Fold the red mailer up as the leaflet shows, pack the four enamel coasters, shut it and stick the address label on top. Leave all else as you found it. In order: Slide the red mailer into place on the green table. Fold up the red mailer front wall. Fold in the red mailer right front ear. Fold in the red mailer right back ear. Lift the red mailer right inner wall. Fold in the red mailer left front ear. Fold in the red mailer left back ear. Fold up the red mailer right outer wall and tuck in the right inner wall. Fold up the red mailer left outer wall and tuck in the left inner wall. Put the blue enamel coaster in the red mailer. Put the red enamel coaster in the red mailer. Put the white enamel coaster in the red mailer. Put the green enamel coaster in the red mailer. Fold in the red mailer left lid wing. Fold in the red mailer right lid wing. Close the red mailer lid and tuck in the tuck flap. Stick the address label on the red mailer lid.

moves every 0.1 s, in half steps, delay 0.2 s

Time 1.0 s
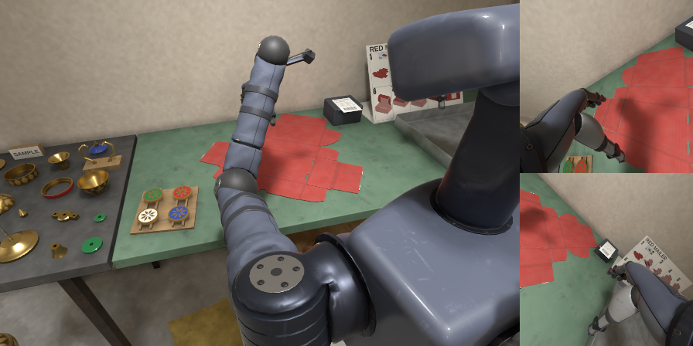C539 R611592442500600500463500593096t515488623i521606624m504606625r487607622l472604602e678555365 L500600444500600500537500407096t515512623i521394624m504394625r487393622l472396602e483608370

hold
R500494500 L500494500
R500482500e500482500 L500482500e500482500
R500466500e500466500 L500466500e500466500
R501454498e500458500 L499454497e500456500
R499450497e498454499 L499450497e501454503
R498454499e498456499 L500454500e501456503
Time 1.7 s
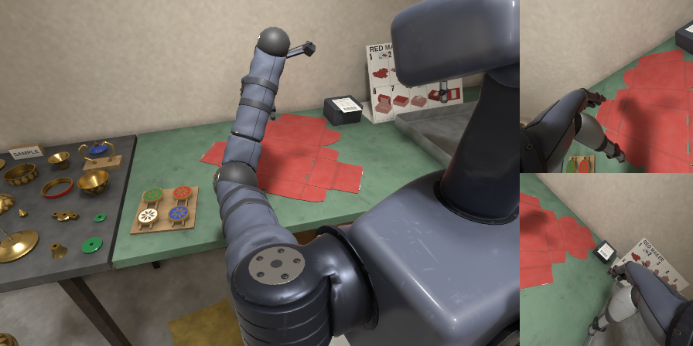C539 R611586442500600500463500593096t515488623i521606624m504606625r487607622l472604602e678551365 L500594444500600500537500407096t515512623i521394624m504394625r487393622l472396602e483604371

R500462500e500462500 L500462500e500460500
R500462500e500462500 L500462500e500460500
R500462500e500462500 L500464500e500462500
R500472500e502468501 L500472500e499470497
Re504484501
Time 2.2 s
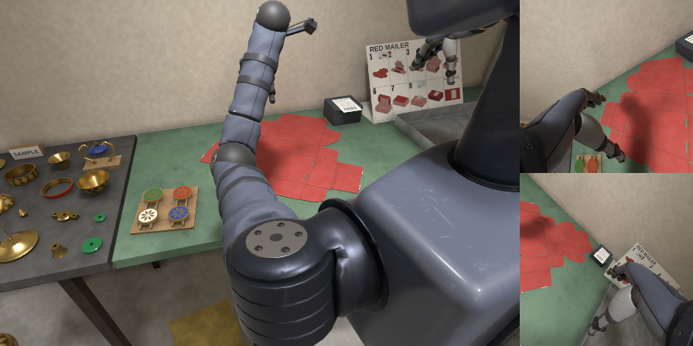C539 R611574442500600500463500593096t515488623i521606624m504606625r487607622l472604602e678539365 L500582444500600500537500407096t515512623i521394624m504394625r487393622l472396602e483592371

hold
hold
hold
hold
B500500498
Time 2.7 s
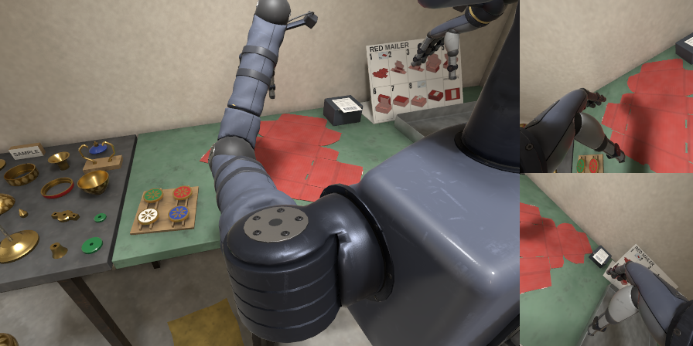C539 R611572443500600500463500593096t515488623i521606624m504606625r487607622l472604602e678535365 L500580444500600500537500407096t515512623i521394624m504394625r487393622l472396602e483588370

B500500487
B500500470
R504500500 L504500500 B500500455
L509498499 B500500450
R505500498 B500500456
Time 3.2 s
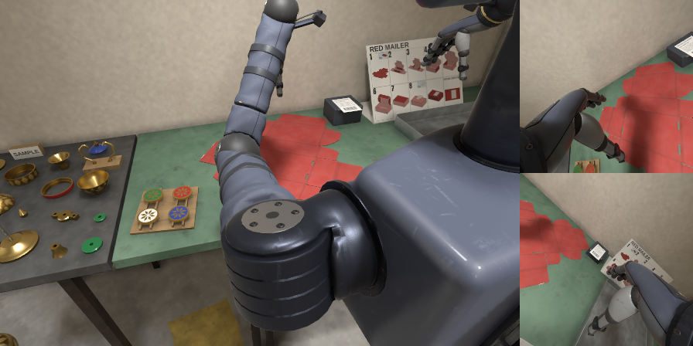C539 R619572439500600500469500595096t515488623i521606624m504606625r487607622l472604602e681535360 L508580447500600500531500405096t515512623i521394624m504394625r487393622l472396602e486588374

L498498499 B500500472
R494498500 B497500490
R489498502 L489502500 B488500500
B473500502
B459500501
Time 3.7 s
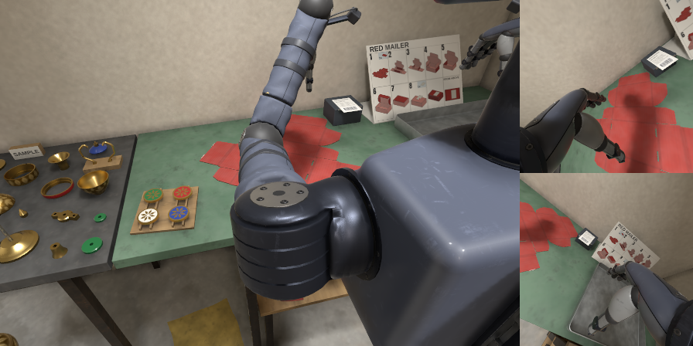C539 R636572431500600500480500598096t515488623i521606624m504606625r487607622l472604602e688536343 L527580452500600500521500402096t515512623i521394624m504394625r487393622l472396602e497587383

B451500501
R507494483 B447500501
B449500501
B457500501
B470500500
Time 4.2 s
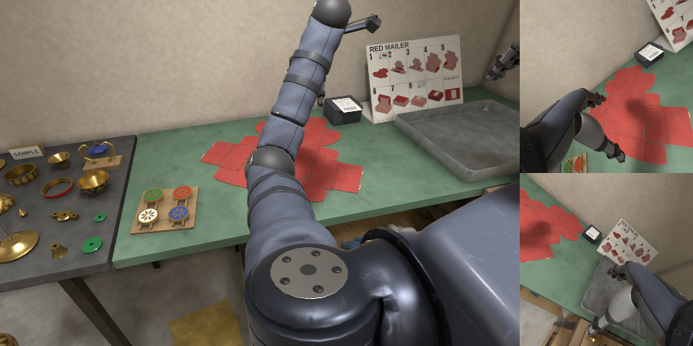C539 R640571406500600500479500598096t515488623i521606624m504606625r487607622l472604602e692535322 L531579426500600500521500402096t515512623i521394624m504394625r487393622l472396602e501588361

B485500500
R500502506
hold
hold
hold
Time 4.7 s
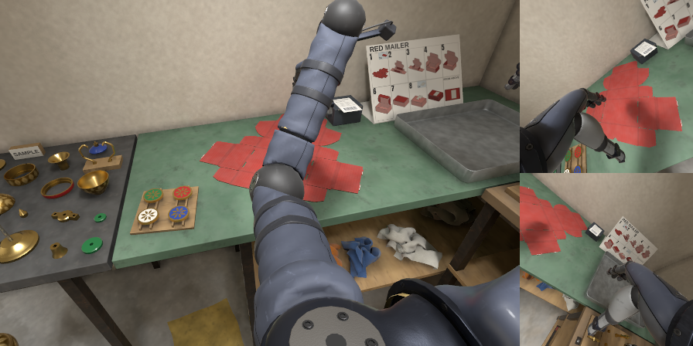C539 R642572396500600500479500598096t515488623i521606624m504606625r487607622l472604602e695535308 L533580416500600500521500402096t515512623i521394624m504394625r487393622l472396602e504588347

hold
hold
hold
hold
hold
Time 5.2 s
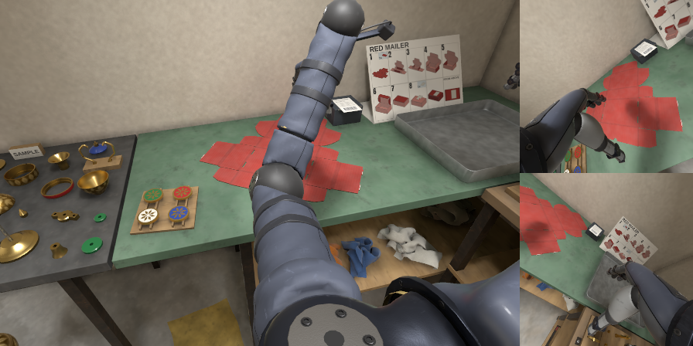C539 R642572396500600500479500598096t515488623i521606624m504606625r487607622l472604602e695535309 L533580416500600500521500402096t515512623i521394624m504394625r487393622l472396602e504588347

hold
Lt509495502i500496498m500499500
Lt540471500i501488494m500489498r500496499l500499499
Lt559440485i504472483m500473493r498485494l497496497
Lt549415465i505464474m500465486r497476489l493488491
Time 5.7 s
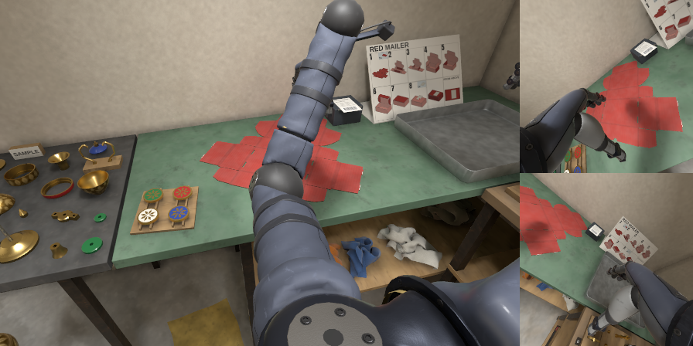C539 R642572396500600500479500598096t515488623i521606624m504606625r487607622l472604602e695535309 L533580416500600500521500402096t520510624i521394624m504393625r487393622l472396602e504588347

Lt507411452i505471476m500470483r496473484l489482485
Lt483438464i503486486l491484485
Lt483472483i501496495m501491492r498491492l494490488
Lt488492498i501500500m501499500r499496496l498497496
Lt493504507i501505505m500534518r500514509l499500500
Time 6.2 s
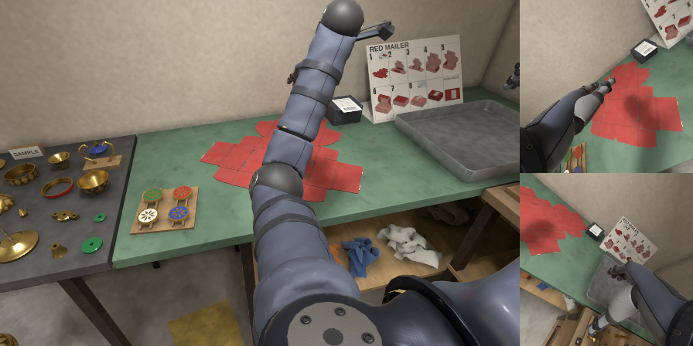C539 R642572396500600500479500598096t515488623i521606624m504606625r487607622l472604602e695535309 L533580416500600500521500402031t565402577i527359601m504353608r483362605l462380589e504588347

Lt489511514i502516513m500589509r503559518l503531517
Lt483518516i502525517m501604465r507596490l513572506
Lt478518512i502517511m501571440r507584449l517580471
Lt482512505i501510505r505543439l511553453
Lt489504500i501502500l505514462
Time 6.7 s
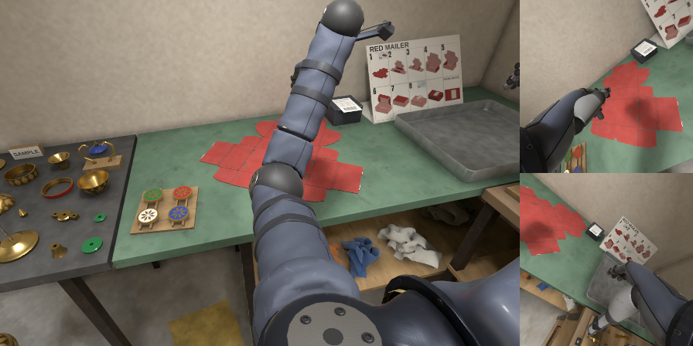C539 R642572396500600500479500598096t515488623i521606624m504606625r487607622l472604602e695535309 L533580416500600500521500402000t546412591i528382619m505452599r487440612l472431603e504588347

Lt497503500i500501500m500499494l503499485
Lt500502501r500500497l501499494
Rt509505502i500504498m500501500 Lt501501501i500499499
Rt540529500i501512494m500511498r500505499l500501499 Lt500501500i500497498r500500499
Rt559560485i504528483m500527493r498515494l497504497
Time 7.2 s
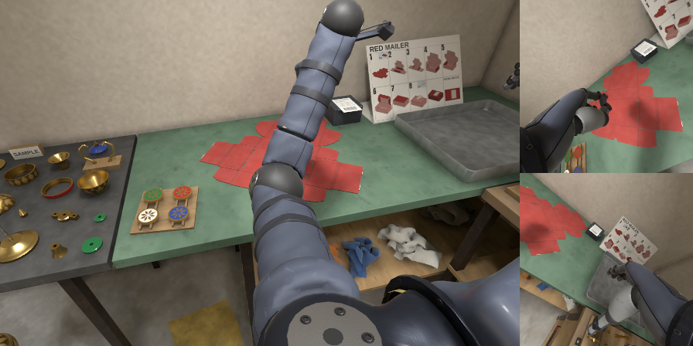C539 R642572396500600500479500598096t515488623i521606624m504606625r487607622l472604602e695535309 L533580416500600500521500402000t532421594i528392624m505460564r490462560l478463556e504588347

Rt549585465i505536474m500535486r497524488l493512491 Li501496498
Rt507589452i505529476m500530483r496526484l489518485 Li501496498
Rt483562464i503514486l491516485
Rt483528483i501504495m501509492l494510488
Rt488508498i501500500m501501500l498503496
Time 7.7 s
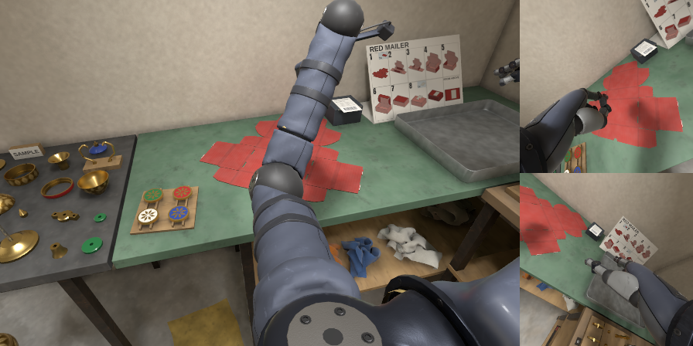C539 R642572396500600500479500598042t576585584i526641601m504644610r484634608l464617592e695535309 L533580416500600500521500402000t532422594i528394624m505459564r490462559l478463554e504588347

Rt494496507i501495505m500466518r500485510l499500500
Rt489489514i502484513m500411509r503438516l503469517
Rt482482516i502475517m501396465r506404484l513428506
Rt475483512i502483511m501429440r506419445l517420471
Rt477491505i501490505r504461440l511447453
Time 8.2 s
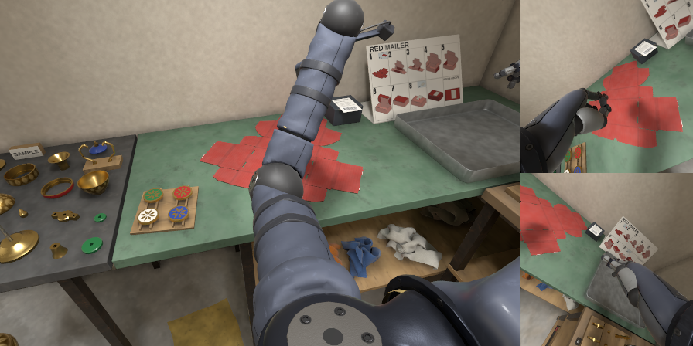C539 R642572396500600500479500598000t557592586i528628612m504586625r485599621l463605600e695535309 L533580416500600500521500402000t532422594i528394624m505459564r490462559l478463554e504588347

Rt486495501i501497501m500499480l506485463
Rt492494496i500497500m500501494l503500487
Rt501493496i501500499r500500497l501501495
Rt500497499i500501498m500500499l500501496 L482520508504504500500e467514491
Ri501503498 L457550522513510501500e426528480
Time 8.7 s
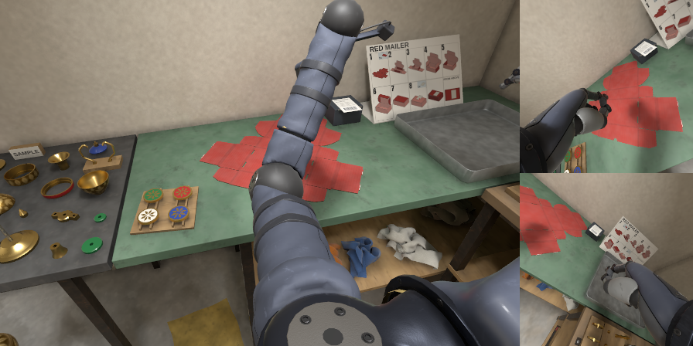C539 R642572396500600500479500598000t533581595i528607624m505540564r491538560l478536558e695535309 L533580416500600500521500402000t532422594i528394624m505459564r490462559l478463554e504588347

Rt500499500i500503498 L442568529514512501500e405532469
Ri500504497 L440572528515512499500e405528463
Rt500499499i500504497 L444572528515512499500e421530461
Ri501504497 L446570528515514499500e451548460
Ri501504497 L448570529517514500500
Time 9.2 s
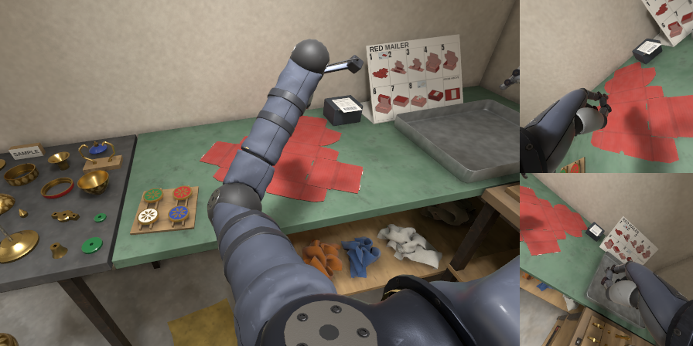C539 R642572396500600500479500598000t533578595i528606624m505540564r490538558l478537555e695535309 L520595423499599511512511401000t532422594i528394624m505459564r490462559l478463554e485594341

Ri501504497 L447570531517512500500
L444572534517512500500
L442574533517512500500
Ri500504497 L444572534515512499500
Ri500504497 L446568535515514499500
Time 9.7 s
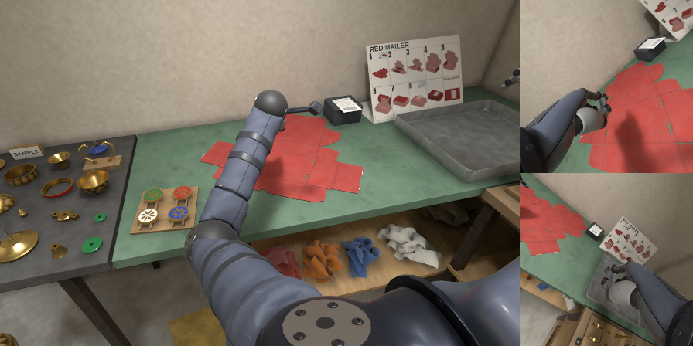C539 R642572396500600500479500598000t533578594i528606624m505540564r490538558l478537555e695535309 L506614433502597526499526403000t532422594i528394624m505459564r490462559l478463554e475606331

L443570531517514500500
Ri501504497 L442572529517512500500
Ri501504497 L458550520513508501500
Ri501504497 L484520509
hold
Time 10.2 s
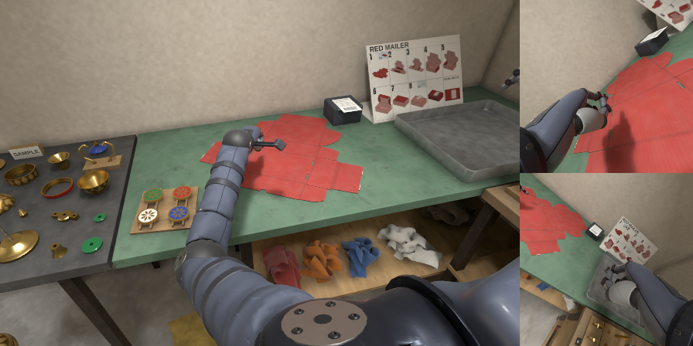C539 R642572396500600500479500598000t533578594i528606624m505540564r490538558l478537555e695535309 L491634442505592539488539409000t532422594i528394624m505459564r490462559l478463554e471611324

L503498499
hold
Ri500504497
Ri500504497
R502500501i500504497
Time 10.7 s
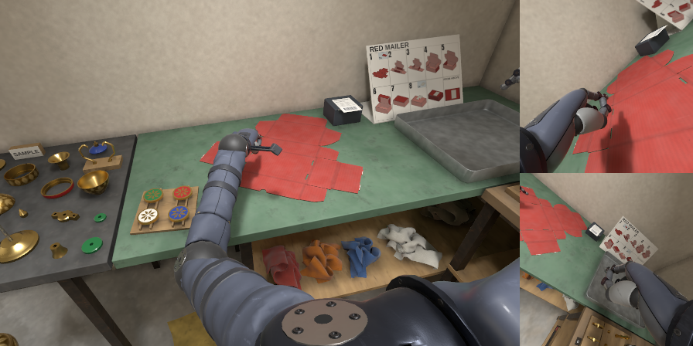C539 R642572396500600500479500598000t533578594i528606624m505540564r490538558l478537555e695535309 L490634443506591540487541410000t532422594i528394624m505459564r490462559l478463554e471612324

R507504505501500503500i501504497
R511508511503502503500i501504497
R518510515505502504500i501504497
R521512519506502507500i501504497e513542505
R523518524506504507500i500504497e513550510
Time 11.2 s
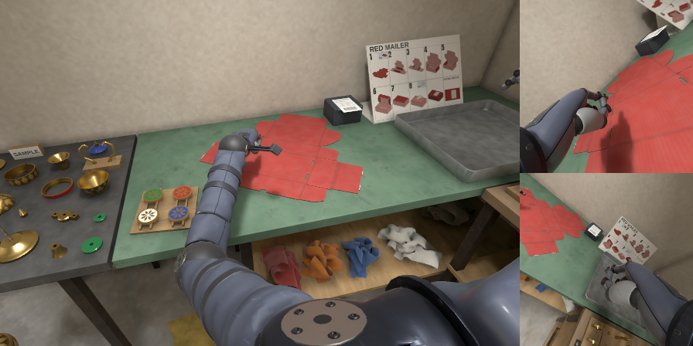C539 R644573398498600501480498598000t533578594i528606624m505540564r490538558l478537555e696537309 L490634443506591540487541410000t532422594i528394624m505459564r490462559l478463554e471612324

R528526528508504507500i500504497
R528534532507506509500i500504497
R527540534509506510500i501504497
R527548536509504510500i501504497
R521554540509504510500i501504497
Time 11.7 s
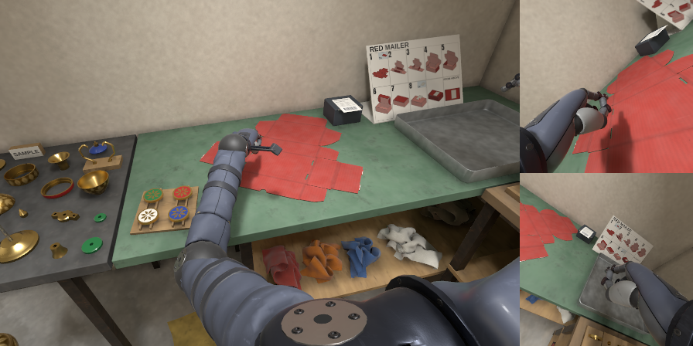C539 R651580406491599508484490598000t533578594i528606624m505540564r490538558l478537555e699551311 L490634443506591540487541410000t532422594i528394624m505459564r490462559l478463554e471612324

R516564543507506509500i500504497
R507572543507506509500i500504497e486586520
R496578543507504509500i500504497e477596525
R483584545505502508500i501504497e466602532
R467588545504500506500i501503497e457600533
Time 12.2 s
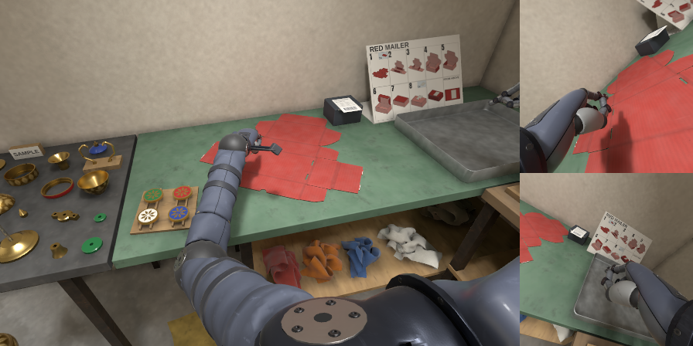C539 R655597418481597516490482598000t533578594i528606624m505540564r490538558l478537555e699577316 L490634443506591540487541410000t532422594i528394624m505459564r490462559l478463554e471611324

R450590545504500506500e448596534
R435588541504498506500i500502498e438594534
R418584539505496504500e429590535
R405580536505494504500i500501500e420582533
R391572533505492504500e412574532
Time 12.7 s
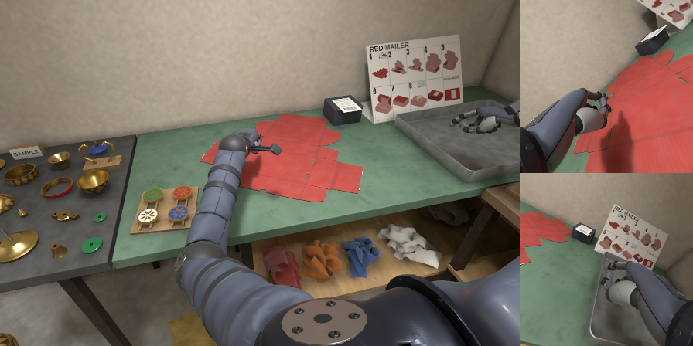C539 R642622430475595519490478597000t533578594i529610621m505540564r490538558l478537555e686604325 L490634443506591540487541410000t532422594i528394624m505459564r490462559l478463554e471612324

R378562528506490502500e406566532
R367552521506490500500e402558531
R363540515507488498500e401548528
R358528511507486498500e401536524
R359518505510486497500e401528522
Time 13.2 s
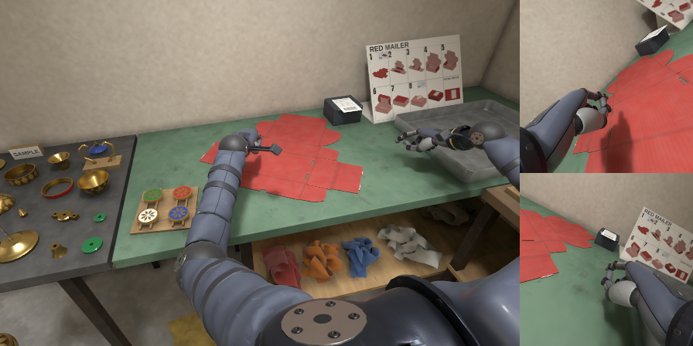C539 R608640439471593521482473595000t533578594i529610621m505540564r490538558l478537555e661624335 L490635443506591540487541410000t532422594i528394624m505459564r490462559l478463554e471612324

R363508500510486495500e405520517
R370498499510486495500e410512517
R379490498511486494500e414504516
R389484498513486490500e421500515
R401478496514488491500e429494511
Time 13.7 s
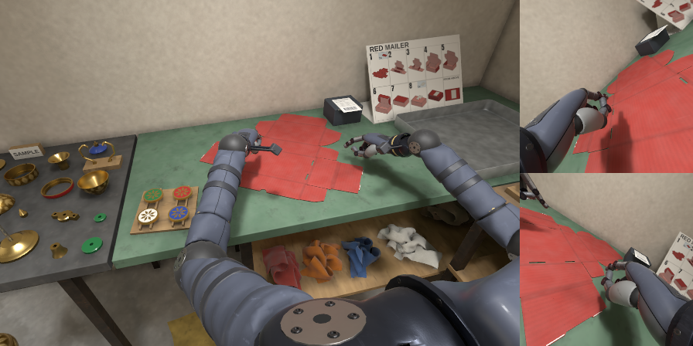C539 R570642440471593524468467589000t533578594i529610621m505540564r490538558l478537555e634630341 L490634443506591540487541410000t532422594i528394624m505459564r490462559l478463554e471612324

R414478495512488492500e439492508
R428478493512490492500e448492508
R442482495510492491500e459492506
R457484496507494494500e468492505
R470490495505496498500
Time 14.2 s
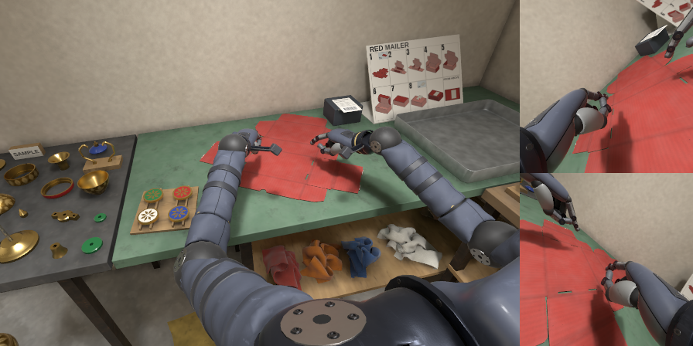C539 R546637440477592532455461580000t533578594i529610621m505540564r490538558l478537555e615629345 L490635443506591540487541410000t532422594i528394624m505459564r490462559l478463554e471612324

R484494496503498499500
hold
hold
hold
hold
R503520508500486500500e527490515 L502538511
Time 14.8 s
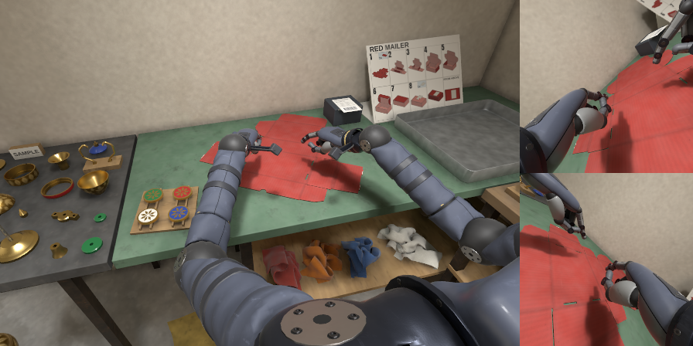C539 R541635439478592534452460578000t533578594i529610621m505540564r490538558l478537555e610628346 L490634443506591540487541410000t532422594i528394624m505459564r490462559l478463554e471612324

R505540515500474500500e551480528 L503576520
R509550521500472500500e553472534 L503592520
R512554520500474500500e546468531 L503582514
R509560514502478501500 L500548504
R506566507501482503500 L498516499
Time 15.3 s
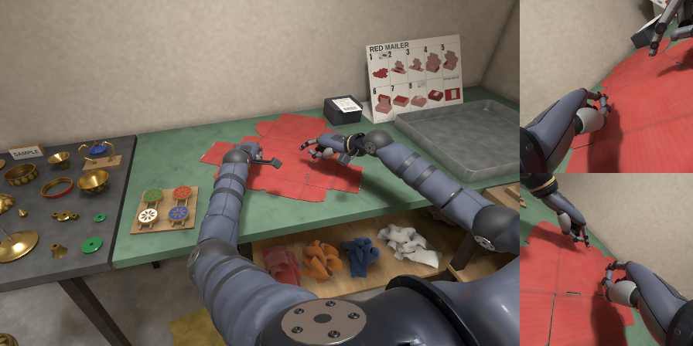C539 R542644442473592530439460568000t533578594i529610621m505540564r490538558l478537555e618624351 L490650447506592540487540409000t532422594i528394624m505459564r490462559l478463554e475613326

R505560504 L498518499
R506546502500498500500 L500532500
R503526499 L502524501i500497498
Rt500499502 L501518498i500498498
R504516491 L502516488i501499498
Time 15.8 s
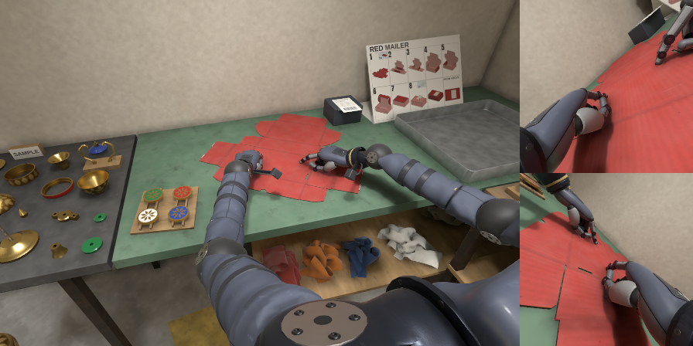C539 R543657444469591528433458561000t533579593i529611621m505540564r490538558l478537555e621621353 L490656447506591541487542410000t532422594i529391623m505459564r490462559l478463554e479614327

R508514479497502497500t500497504i500497501 L506516472491500501500t501501502i501499498
R515512467497504497500t500496505 L510512457489498500500t501502503i502500498
R522512459499506497500t500495506i500495502 L517510444490498503500i501504498
R531510458499506497500t500494506i500494502 L527508442490498503500i501502498
R537512459497506497500t501494507i500494502 L536508445489498500500t500503503i501503498
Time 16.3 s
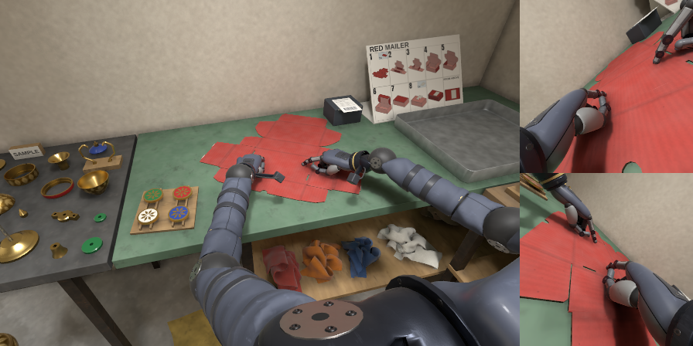C539 R545657439470591528434458563000t532581591i529613620m505540564r490538558l478537555e624624350 L492657440506592539488540409000t533420592i529386620m505459564r490462559l478463554e476618322

R540512462497506497500t501494507i500494502 L539506449489498500500t500504503i501502500
R542514465497506497500t501494507i500494502 L539504449490498503500t500504504
R543516465497506497500t500493506 L541504449490498503500i500503502
R542516463497506497500 L542504452491498501500i500504503
R536516462497506497500t500493506i499494502 L539504451491498501500i500505503
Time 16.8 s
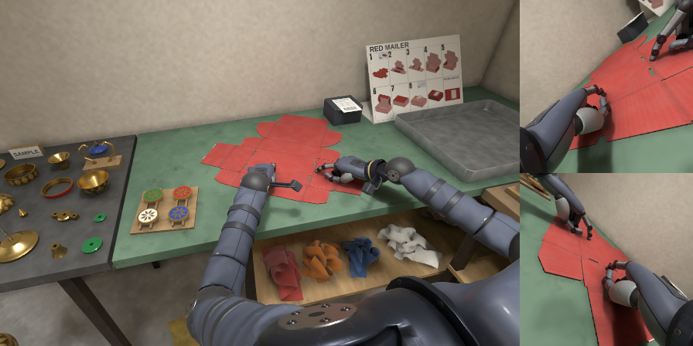C539 R554657429472591530438459567000t533580594i529611621m505540564r490538558l478537555e634631340 L502657426504594533490533406000t533422594i530387617m505459564r490462559l478463554e475627311

R530516460497506497500 L533504448490498503500i500506503e496514473
R524516460498506495500 L525504446490498503500
R520516459496506494500t501493507i499495502 L521504446489498500500t500499499i500508504
R514516458495506496500 L515502444489498500500t500498498
R508516456497506497500 L510502442489498502500i500510504
